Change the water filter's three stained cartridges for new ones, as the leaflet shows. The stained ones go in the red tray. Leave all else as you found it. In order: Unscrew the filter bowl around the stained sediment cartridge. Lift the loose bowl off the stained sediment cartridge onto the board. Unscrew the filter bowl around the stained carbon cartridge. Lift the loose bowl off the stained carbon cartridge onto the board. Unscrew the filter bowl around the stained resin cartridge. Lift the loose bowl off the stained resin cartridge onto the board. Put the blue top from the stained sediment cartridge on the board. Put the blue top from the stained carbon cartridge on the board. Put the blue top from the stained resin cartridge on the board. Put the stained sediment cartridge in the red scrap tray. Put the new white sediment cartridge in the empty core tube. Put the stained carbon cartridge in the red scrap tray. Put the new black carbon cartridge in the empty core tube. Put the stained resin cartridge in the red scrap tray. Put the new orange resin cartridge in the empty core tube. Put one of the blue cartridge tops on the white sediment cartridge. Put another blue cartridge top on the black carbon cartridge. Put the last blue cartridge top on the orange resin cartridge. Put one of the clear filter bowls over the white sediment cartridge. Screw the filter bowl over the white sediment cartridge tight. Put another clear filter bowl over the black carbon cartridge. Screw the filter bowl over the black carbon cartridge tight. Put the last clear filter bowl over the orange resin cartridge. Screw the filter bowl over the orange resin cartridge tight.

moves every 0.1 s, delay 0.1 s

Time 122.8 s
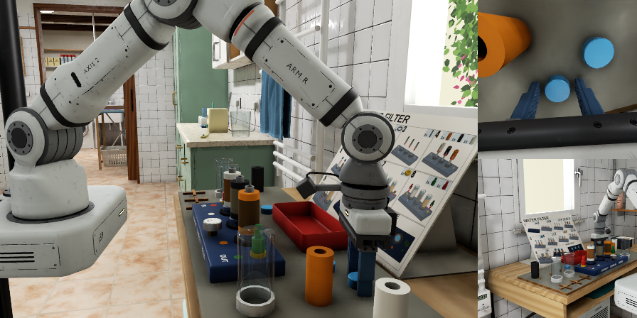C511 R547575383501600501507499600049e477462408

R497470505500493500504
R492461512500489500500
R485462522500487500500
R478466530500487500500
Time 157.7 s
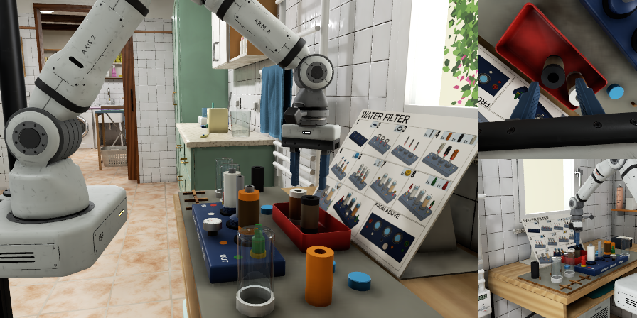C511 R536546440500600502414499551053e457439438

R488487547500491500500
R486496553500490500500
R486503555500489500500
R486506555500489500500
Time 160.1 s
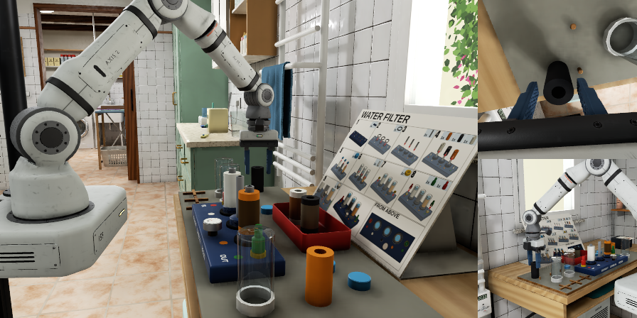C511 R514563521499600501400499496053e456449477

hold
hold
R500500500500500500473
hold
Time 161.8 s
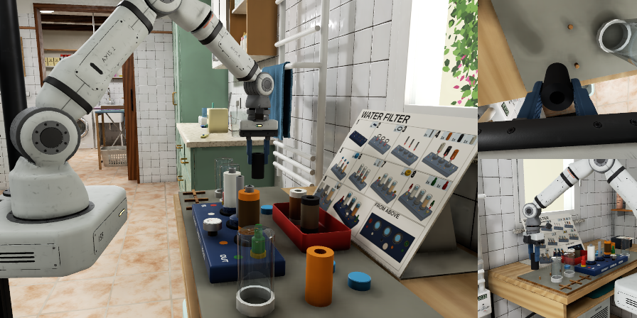C511 R514554521499600501400499496037e453446474

R499485497501502500500
R498471493502505500500
R496464481503508500500
R495466470504510500500
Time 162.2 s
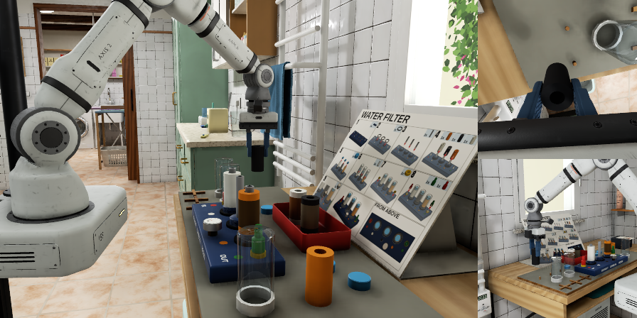C511 R513544517499600504400499502037e449441469

R494471459504510500500
R492477453504511500500
R491484450504511500500
R490488449504511499500
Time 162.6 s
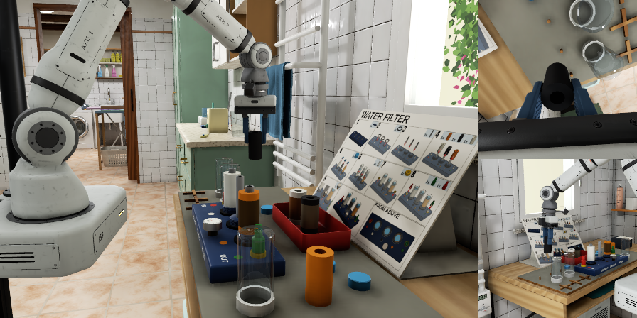C511 R511535501500600510401499516037e441434459

R489489448504511499500
R488489447503510499500
R488489447503510499500
R488489446504511499500
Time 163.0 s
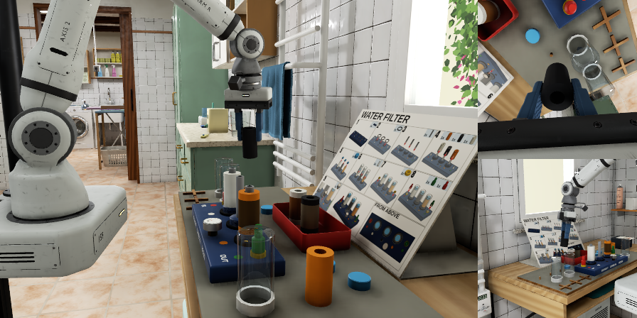C511 R506530479504599516405499531037e430427446

R489490446504511499500
R491491447503511499500
R492491447503511499500
R492491446503511498500
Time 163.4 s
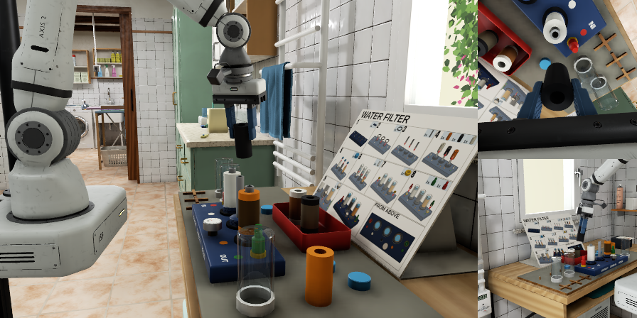C511 R501525453510597521412498548037e416423436

R492492446503511498500
R493494448502510498500
R495500453502508498500
R496506460501506499500
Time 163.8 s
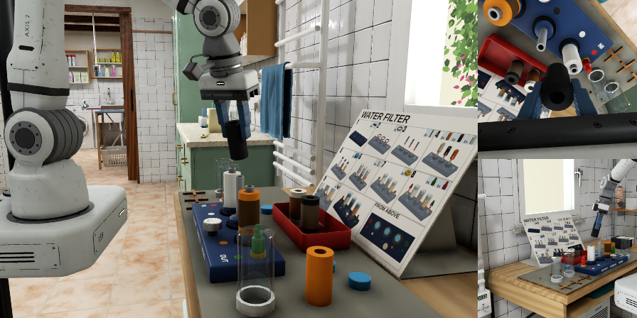C511 R498523434516596524420498559037e410423434

R498514474500503500500
R499518488
R500512497
R500504499
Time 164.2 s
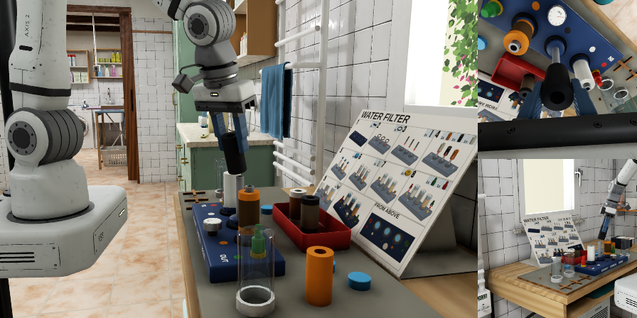C511 R497529425517596524422498563037e413423432

R500500500
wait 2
R502503502
R504507503
R504507504
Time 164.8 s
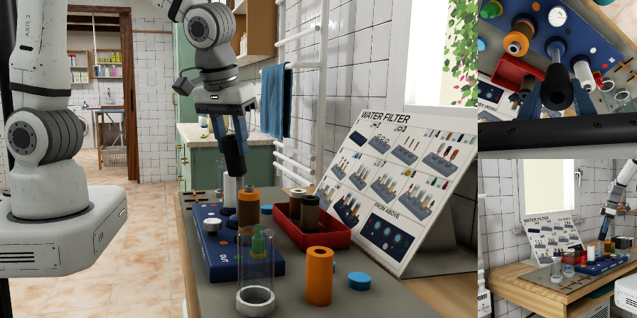C511 R497530425517596524422498562037e414423432

R504504504499500500500
R505502505494500504500
R505502506488500509500
R504502505485500512500
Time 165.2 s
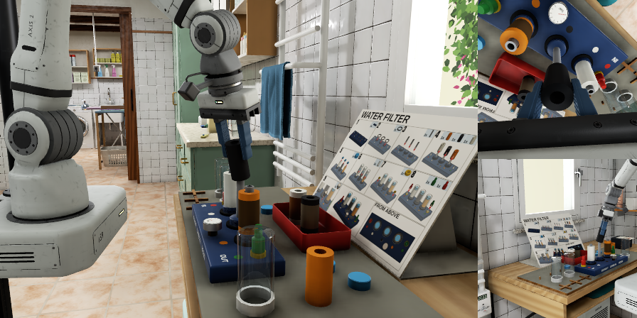C511 R500532427513598518422499562037e419424432

R502502502486500511500
R501502500491501507500
hold
R500500500499500500500
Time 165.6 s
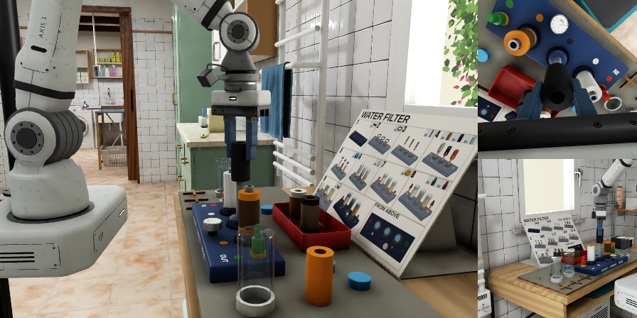C511 R501533428500600502422499563037e424425434

hold
hold
R500510500
R501520500
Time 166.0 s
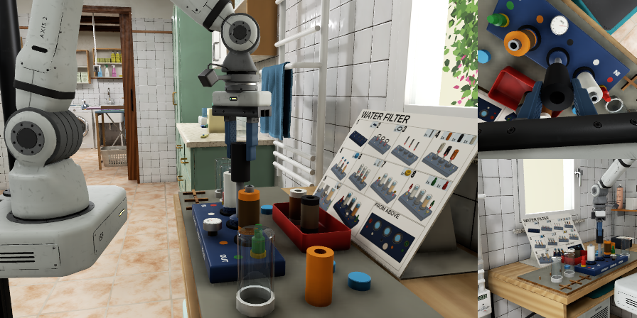C511 R501533428500600501422500563037e425425434

R501526500
R500527500
R500527500
R500525500
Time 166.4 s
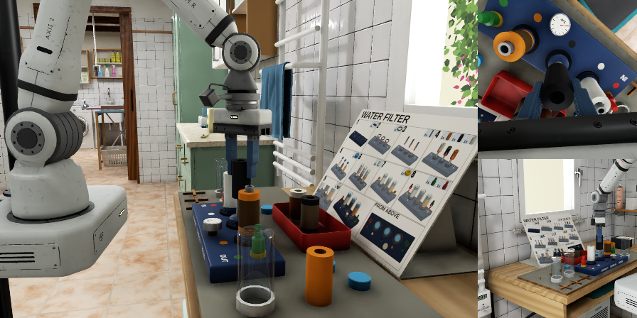C511 R501543428500600501422499563037e430427433

R500520500
R500514500500500500516
R500508501
hold
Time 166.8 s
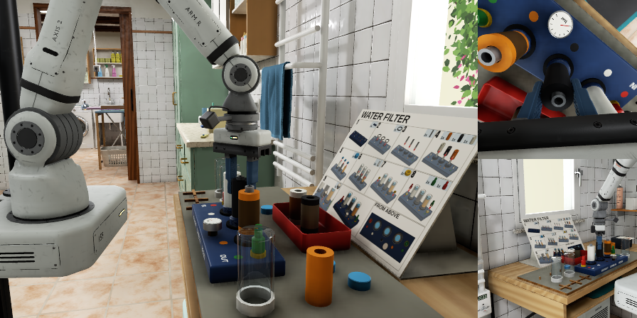C511 R501552428500600501422499563040e437429433

R499500500
hold
hold
hold
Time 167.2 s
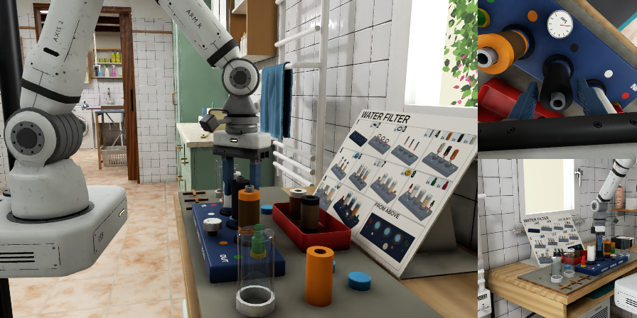C511 R501553428500600501422499563053e437429433

R500487500
R500474500500502500500
R500467500500503500500
R501468497500504500500
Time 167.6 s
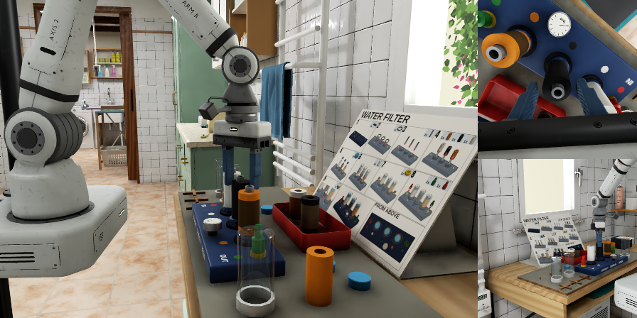C511 R501544428500600501424499565053e431427433

R503473485500504500500
R504480473500504500500
R506491462500504501500
R507500457500504500500
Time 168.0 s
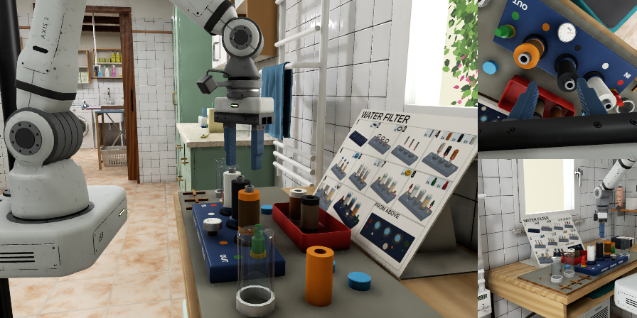C511 R503535418500600501428499569053e428426431

R505509466500503500500
R502514480500502500500
R501511492
R500504497
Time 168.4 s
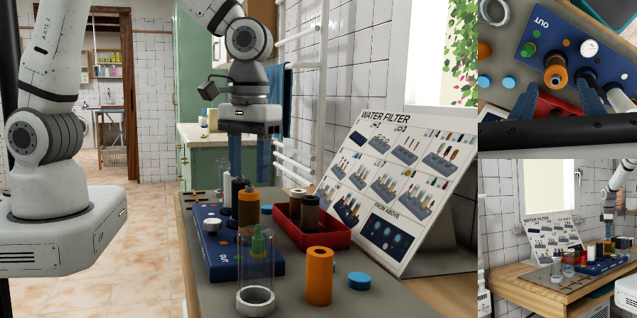C511 R504539408500600502430499572053e433428427

hold
hold
R500512501
R500523502
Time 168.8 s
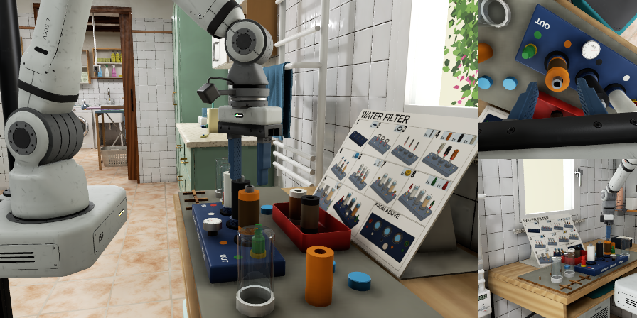C511 R504540408500600502430499572053e432428427

R500529502
R501527501
R500517500
hold
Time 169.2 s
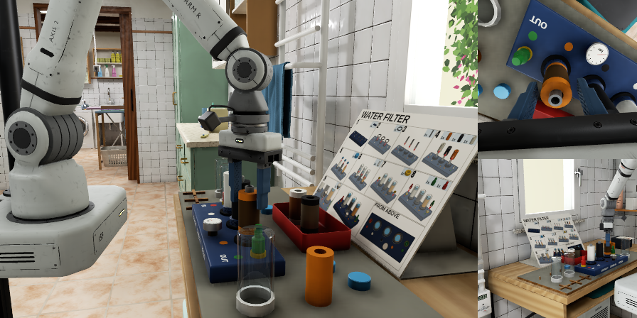C511 R504552409500600502430499572053e440430425

hold
hold
R501500500
R502500499500501500473
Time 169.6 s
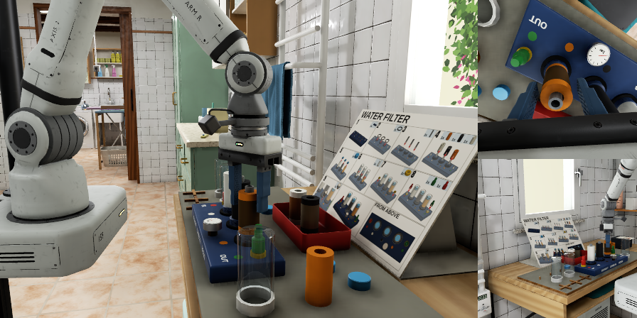C511 R504552409500600502430499572053e440430425

hold
R500500500500500500500
hold
hold
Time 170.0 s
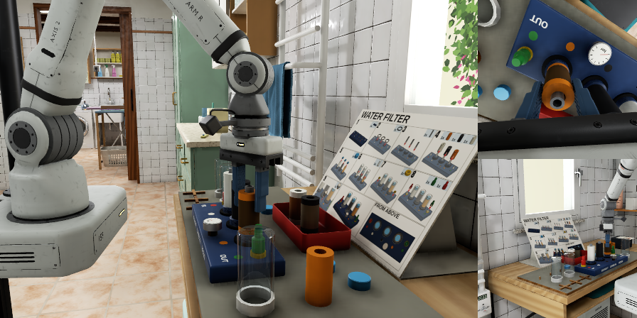C511 R504552409500600502431499572036e440431425

hold
R500498499
R500489500
R500479500
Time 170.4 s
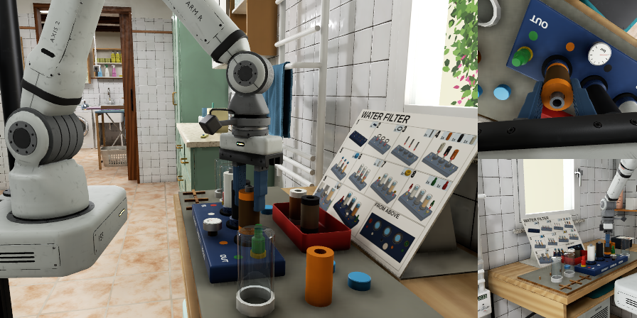C511 R504551408500600502431499572036e440431425

R501473500
R501471500
R501470500
R500471500
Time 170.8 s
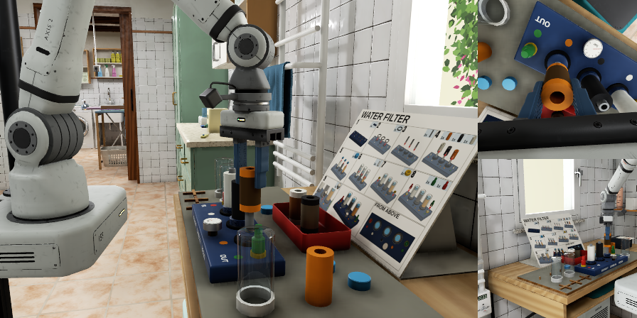C511 R505540408500600501431499572036e434428427

R500473499
R499478498
R499486499
hold
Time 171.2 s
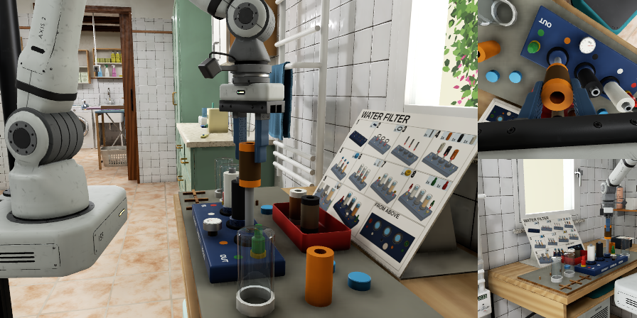C511 R505529408500600502431499572036e428426428

hold
hold
R506494503500498500500
R515489506500496500500
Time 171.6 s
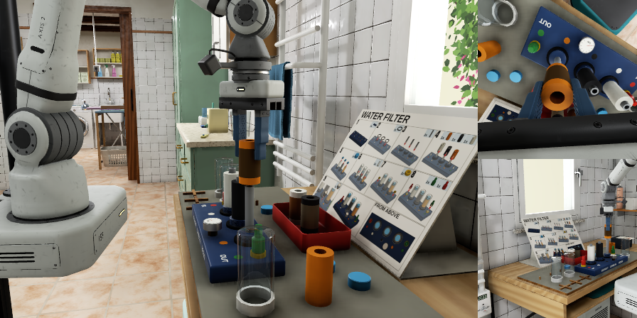C511 R505528408500600502430499572036e427426429

R528494510500494500500
R538503514500493500500
R545511516500492500500
R546515516500491500500
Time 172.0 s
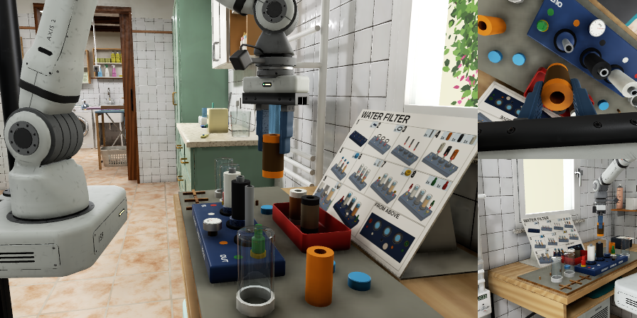C511 R518527413499600501424499565036e435428429

R546519515500491499500
R543523514500492499500
R533525512500494499500
R520523509500495499500
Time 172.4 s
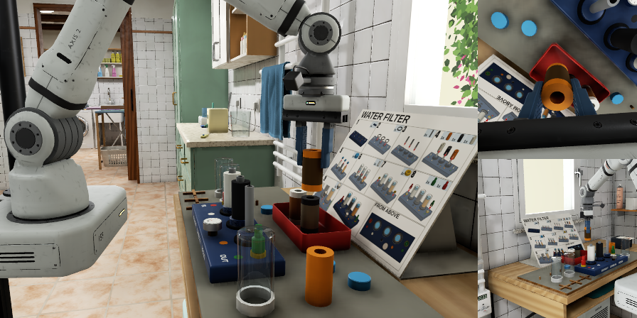C511 R536536419499600501417499555036e453437429

R509514504
hold
hold
hold
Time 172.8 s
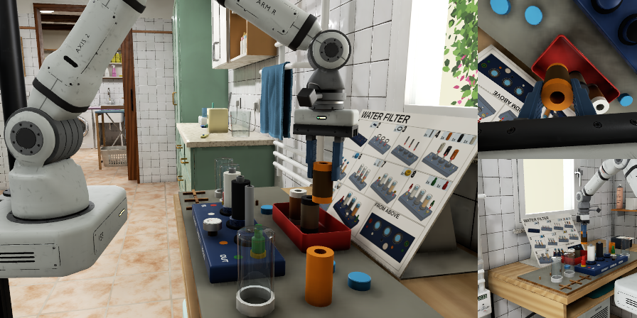C511 R540541421500600501415499553036e459441429

R499510501
R498520502
R497528501
R497530500
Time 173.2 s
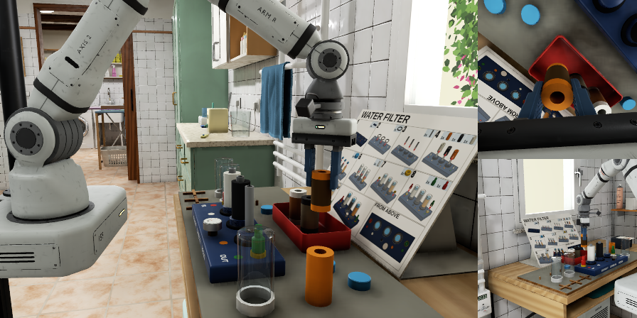C511 R540547421500600501415499553036e461442429

R498531500
R500530500
R501525500
R501517500
